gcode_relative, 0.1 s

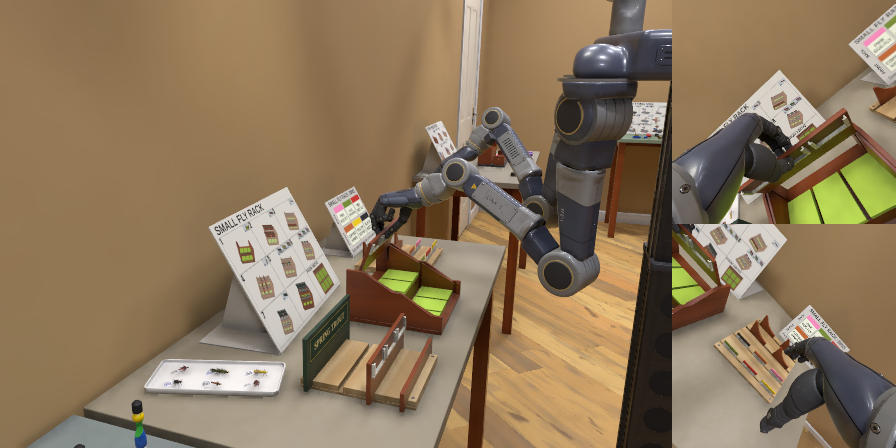R 422 -321 218, 0 0 -100, 96 27 0, 96, tips 15 -12 123, 21 106 124, 4 106 125, -13 107 122, -28 104 102. L 509 64 193, 36 1 -93, -93 5 -36, 3, tips 15 -38 124, 24 -56 125, 5 -55 125, -10 -43 56, -22 -42 51. Base. Camera 112 1344 576, 37 -89 -26, -93 -38 0

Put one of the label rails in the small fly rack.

T2 G91 G1 X4.0 Y-0.5 Z-1.1 A-0.1 B3.4 C0.3 S0.0
